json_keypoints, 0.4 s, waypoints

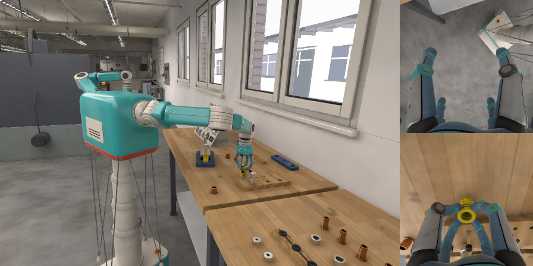R 397 -529 50, -1 0 -100, 17 -99 0, 26, tips 0 -20 122, 20 0 122, 0 20 122, -19 0 123. L 290 401 278, 0 0 -100, 0 -100 0, 126, tips 0 73 123, 73 0 123, 0 -73 123, -73 0 123. Base. Camera -563 -1126 529, 70 66 -26, 69 -72 1
{"right": {"points": [397.7, -528.6, 170.1, 393.1, -506.4, 50.0, 400.7, -551.7, 50.1], "thumb": [0.0, -19.6, 122.3], "index": [19.9, 0.0, 122.4], "middle": [0.0, 19.7, 122.4], "ring": [-19.3, 0.0, 122.5]}, "left": {"points": [290.6, 401.3, 397.7, 290.4, 328.4, 277.5, 290.5, 474.5, 277.8], "thumb": [0.0, 72.7, 123.1], "index": [72.8, 0.0, 123.1], "middle": [0.0, -72.8, 123.1], "ring": [-72.8, 0.0, 123.1]}, "base": [0.0, 0.0, 0.000]}

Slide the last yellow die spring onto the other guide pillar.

{"right": {"points": [399.9, -520.8, 192.9, 395.7, -505.9, 72.9, 402.1, -536.5, 72.9], "thumb": [0.0, -5.3, 114.5], "index": [-1.0, 0.0, 111.3], "middle": [0.0, -0.9, 110.6], "ring": [3.4, 0.0, 110.6]}, "left": {"points": [290.6, 401.4, 397.6, 290.5, 328.5, 277.5, 290.5, 474.6, 277.7]}, "base": [0.0, 0.0, -0.001]}
